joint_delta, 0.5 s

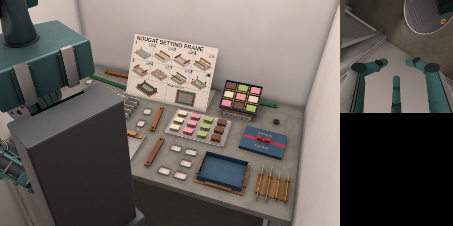R joints -32 -5 128 -45 -109 -106, 353 76 74, 15 4 -99, -50 87 -4, 48, tips 0 -32 153, 28 16 153, -28 16 153. Torso joints 744. Base. Camera -624 197 1012, 57 -52 -63, -67 -74 0

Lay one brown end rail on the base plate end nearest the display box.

R503499501502502499499t500500500i500500500m500500500 B556496415
